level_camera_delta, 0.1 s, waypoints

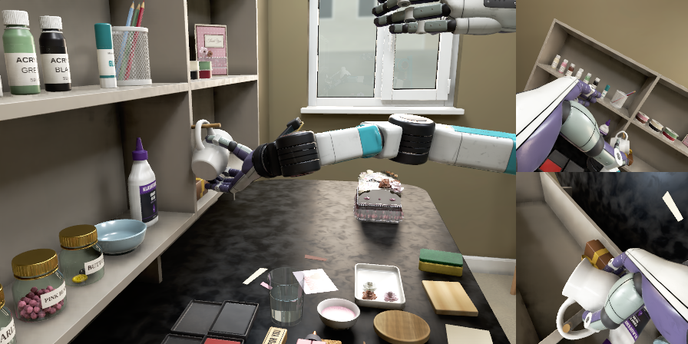R -99 183 894, -88 -29 39, -5 86 51, 64, tips 16 7 122, 21 85 123, 5 87 123, -13 84 120, -28 93 103. L 215 -65 643, -54 24 81, 84 26 48, 93, tips 15 10 122, 21 -103 119, 4 -105 123, -13 -106 119, -28 -101 98. Camera 482, 0 24 97, 100 2 0

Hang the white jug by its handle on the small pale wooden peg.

R499501500500500500486t500500500i500501500m500501500r500501500l500501499 L500500500
